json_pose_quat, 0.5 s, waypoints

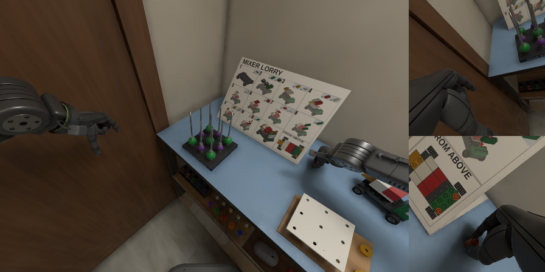R 471 -426 19, 0 -1 -100, 88 -48 0, 3, tips 13 28 104, 14 51 105, 5 37 58, -8 33 52, -17 33 47. L 430 269 201, -1 0 -100, -98 18 0, 52, tips 12 5 104, 12 -84 105, 5 -36 62, -8 -34 56, -18 -33 50. Base. Head 0 46. Camera 133 0 521, 70 0 -72, 0 -100 0
{"right": {"position": [0.471, -0.426, 0.019], "rotation": [0.002, 0.860, 0.511, -0.002], "gripper": 0.003, "thumb": [0.013, 0.028, 0.104], "index": [0.014, 0.051, 0.105], "middle": [0.005, 0.037, 0.058], "ring": [-0.008, 0.033, 0.052], "little": [-0.017, 0.033, 0.047]}, "left": {"position": [0.430, 0.269, 0.201], "rotation": [0.002, 0.642, -0.767, -0.001], "gripper": 0.052, "thumb": [0.012, 0.005, 0.104], "index": [0.012, -0.084, 0.105], "middle": [0.005, -0.036, 0.062], "ring": [-0.008, -0.034, 0.056], "little": [-0.018, -0.033, 0.050]}, "base": [0.000, 0.000, 0.000], "head": [-0.001, 0.799]}

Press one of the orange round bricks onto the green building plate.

{"right": {"position": [0.466, -0.429, 0.034], "rotation": [-0.001, 0.860, 0.511, 0.001], "gripper": 0.000, "thumb": [0.015, 0.043, 0.099], "index": [0.016, 0.036, 0.100], "middle": [0.005, 0.037, 0.054], "ring": [-0.008, 0.034, 0.048], "little": [-0.017, 0.034, 0.044]}, "left": {"gripper": 0.053, "index": [0.012, -0.085, 0.105]}}
